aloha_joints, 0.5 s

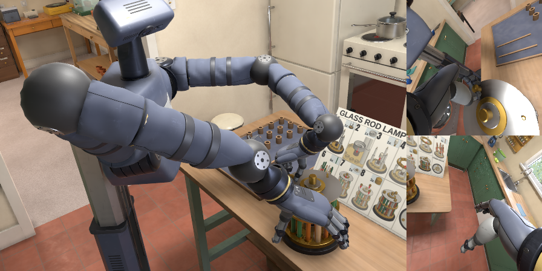R joints 7 136 -21 132 89 -23 47, 415 -373 341, 0 0 -100, 100 0 0, 96, tips 15 -12 123, 21 106 124, 4 106 125, -13 107 122, -28 104 102. L joints 89 2 -103 70 -64 107 38, 449 7 204, 0 0 -100, 86 -52 0, 12, tips 15 -32 124, 24 -59 125, 5 -59 125, -10 -43 56, -22 -42 51. Torso joints 776. Base. Camera 287 -917 892, -8 87 -49, 99 3 -11
[1.556, 0.026, -1.804, 1.226, -1.111, 1.866, 0.664, 0.13, 0.015, -0.032, 0.124, 0.024, -0.059, 0.125, 0.005, -0.059, 0.125, -0.010, -0.043, 0.056, -0.022, -0.042, 0.051, 0.121, 2.365, -0.367, 2.311, 1.552, -0.396, 0.828, 1.00, 0.015, -0.012, 0.123, 0.021, 0.106, 0.124, 0.004, 0.106, 0.125, -0.013, 0.107, 0.122, -0.028, 0.104, 0.102, 0.776, 0.000, 0.000, 0.000]

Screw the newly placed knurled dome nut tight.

[1.624, -0.029, -1.887, 1.295, -1.198, 1.889, 0.369, 0.00, 0.015, -0.049, 0.118, 0.023, -0.052, 0.122, 0.005, -0.052, 0.121, -0.011, -0.042, 0.056, -0.021, -0.042, 0.051, 0.122, 2.369, -0.364, 2.312, 1.563, -0.397, 0.820, 1.00, 0.015, -0.012, 0.123, 0.021, 0.106, 0.124, 0.004, 0.106, 0.125, -0.013, 0.107, 0.122, -0.028, 0.104, 0.102, 0.774, 0.000, 0.000, 0.000]
